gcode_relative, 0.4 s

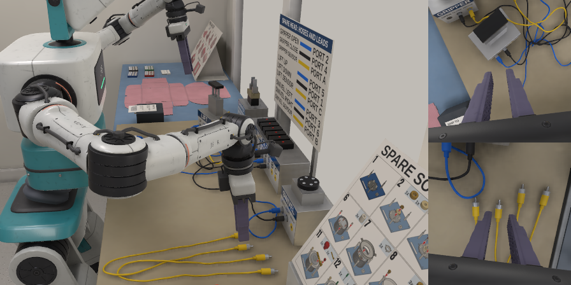R 459 -307 898, 8 -1 -100, -5 -100 0, 27. L 405 349 1100, 18 -5 -98, -24 -97 0, 23. Base. Camera 270 -1066 1497, 14 89 -43, 99 -15 1

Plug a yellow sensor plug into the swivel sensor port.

T1 G91 G1 X-0.3 Y1.9 Z-37.2 A0.0 B0.5 C2.5 S27.5
